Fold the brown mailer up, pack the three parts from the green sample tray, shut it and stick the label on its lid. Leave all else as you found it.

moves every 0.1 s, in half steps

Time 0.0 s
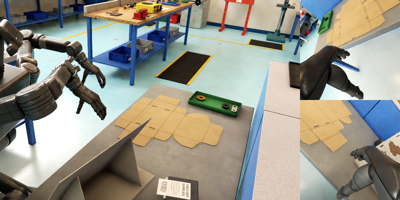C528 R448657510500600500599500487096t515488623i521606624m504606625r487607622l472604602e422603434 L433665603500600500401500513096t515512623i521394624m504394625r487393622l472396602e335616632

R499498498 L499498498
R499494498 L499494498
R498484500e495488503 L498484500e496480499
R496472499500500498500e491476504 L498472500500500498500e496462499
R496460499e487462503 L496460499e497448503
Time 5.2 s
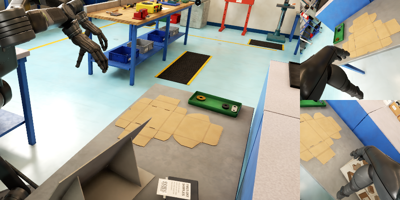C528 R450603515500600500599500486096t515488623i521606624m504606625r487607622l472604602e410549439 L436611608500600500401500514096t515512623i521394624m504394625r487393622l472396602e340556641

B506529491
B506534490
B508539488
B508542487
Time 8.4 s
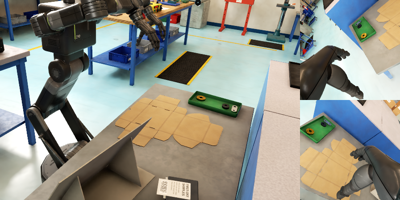C528 R507603603500600500591500459096t515488623i521606624m504606625r487607622l472604602e448549542 L519611697500600500409500541096t515512623i521394624m504394625r487393622l472396602e437556756

hold
hold
R498500501503500501500
R495506504506498504500
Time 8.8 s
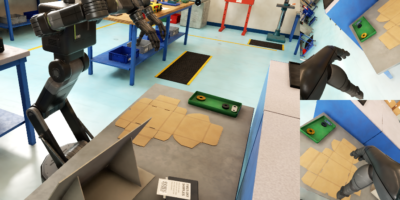C528 R507603604499600501591501459096t515488623i521606624m504606625r487607622l472604602e448549542 L519611697500600500409500541096t515512623i521394624m504394625r487393622l472396602e437556756

R492514510514498507500
R489522520520496511500e503516492
R485528531530494513500e501520488
R481530541539494518500e502528486
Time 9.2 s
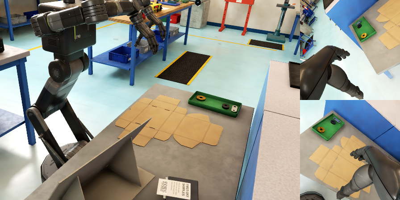C528 R504608609491598516592514463096t515488623i521606624m504606625r487607622l472604602e449552540 L519611697500600500409500541096t515512623i521394624m504394625r487393622l472396602e437555756

R477532550547496522500e504542480
R475524557555496524500e503546477
R472518565563498524500e499548474
R474508569571502527500e499560474
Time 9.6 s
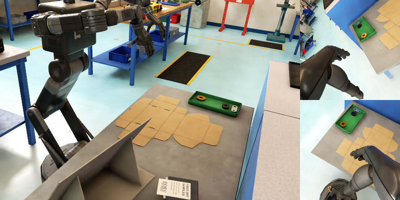C528 R499612623476583551588541476096t515488623i521606624m504606625r487607622l472604602e449561536 L519611697500600500409500541096t515512623i521394624m504394625r487393622l472396602e437555756

R477492570579508530500e496566471
R488472565586514531500e494574472
R502450558594522532500e489576470
R525428546602532535500e487588475
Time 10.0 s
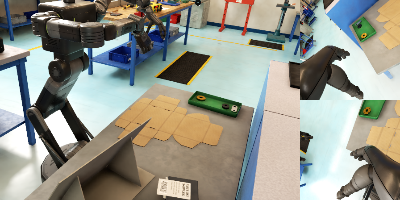C528 R497604638471534589575566500096t515488623i521606624m504606625r487607622l472604602e447574530 L519611697500600500409500541096t515512623i521394624m504394625r487393622l472396602e437555756

R551408525609544543500e485600482
R581392494617554550500e486606493
R609394451624562560500e479612498
R628414400626566566500
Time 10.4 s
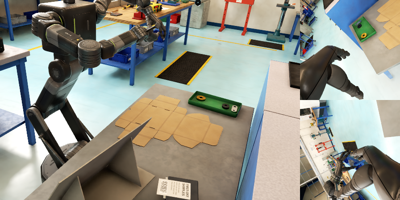C528 R516581635509454589555577534096t515488623i521606624m504606625r487607622l472604602e444594528 L519611697500600500409500541096t515512623i521394624m504394625r487393622l472396602e437556756

R638450348629568571500
R639500302632572574500
R625560266632574574500
R599622247630576575500
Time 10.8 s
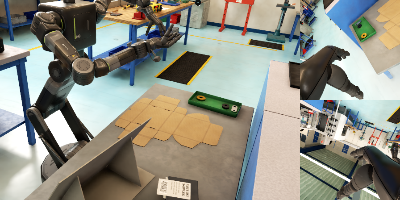C528 R544583593568427510547554570096t515488623i521606624m504606625r487607622l472604602e437616529 L519611697500600500409500541096t515512623i521394624m504394625r487393622l472396602e437555756

R560680245625578573500
R515726256620580571500
R467760276614584567500
R424766306609584563500
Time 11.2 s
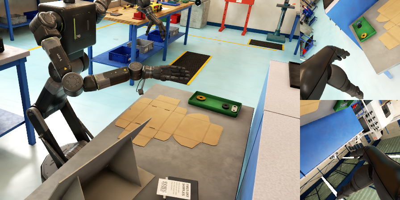C528 R546630544572488432569522569096t515488623i521606624m504606625r487607622l472604602e423635534 L519611697500600500409500541096t515512623i521394624m504394625r487393622l472396602e437555756

R394746342606584555500e437562526
R385698376603582544500e453540517
R391642409601582529500e471524513
R410588437598578517500e486512508
